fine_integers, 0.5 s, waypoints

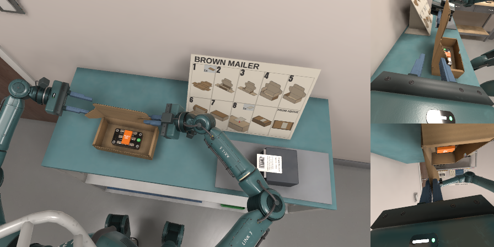R 516 -18 134, 8 93 -37, -99 4 -14, 5. L 540 207 139, 3 -93 -36, -99 3 -14, 37. Base. Camera 194 -191 938, 38 5 -93, 14 -99 0
51648,-1821,13395,-14931,14102,8612,502,53977,20667,13856,14056,-15905,11196,3743,0,0,0

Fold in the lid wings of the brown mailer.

51838,-1841,13399,-14844,14156,8485,0,51491,16785,13356,14003,-15979,11109,3414,1,6,-3
